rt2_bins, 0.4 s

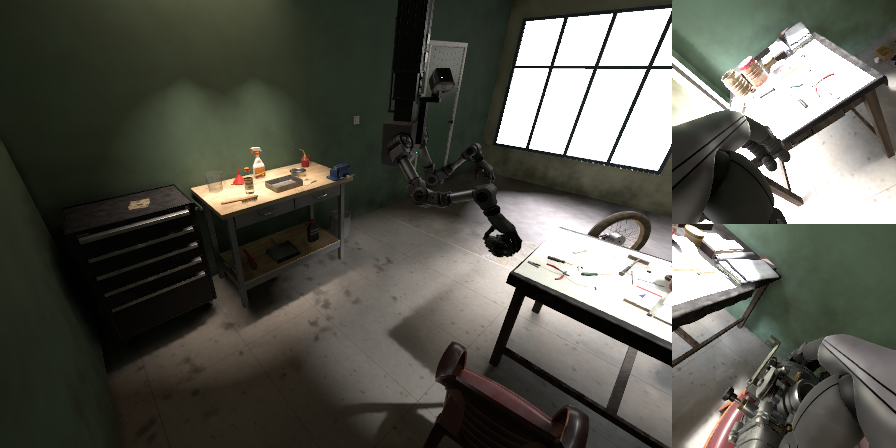R 617 -581 366, 0 0 -100, 96 -29 0, 96, tips 15 -16 121, 27 116 119, 5 115 122, -16 109 121, -40 102 103. L 499 273 346, 0 0 -100, -96 29 0, 70, tips 14 -4 124, 24 -89 125, 5 -89 125, -11 -40 66, -27 -38 59. Base. Camera 488 -1862 1037, -40 79 -47, 89 45 0

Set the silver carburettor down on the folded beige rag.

0 128 128 128 128 128 128 0 129 128 128 128 128 128 128 128 128 128 128 128 128 128 128 128 128 128 128 128 128 69 128 128 128 128 128 128 128 128 128 128 128 128 128 128 128 61 122 97
